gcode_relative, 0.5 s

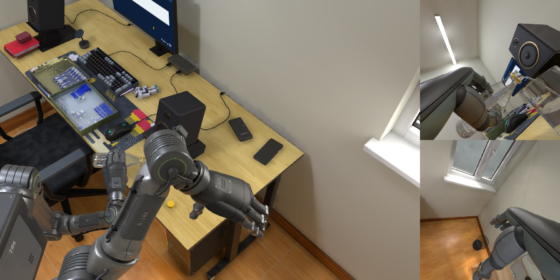R 709 18 659, 0 0 -100, 100 0 0, 114, tips 18 -13 147, 25 124 148, 5 125 149, -15 125 145, -33 123 122. L 305 565 116, -19 92 -34, 0 -34 -94, 50, tips 21 -20 148, 25 -88 149, 5 -88 150, -14 -89 144, -32 -83 130. Camera 670 -416 1415, 0 65 -76, 100 4 3

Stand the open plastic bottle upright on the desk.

T2 G91 G1 X0.0 Y0.0 Z0.0 A0.0 B0.0 C0.0 S35.2
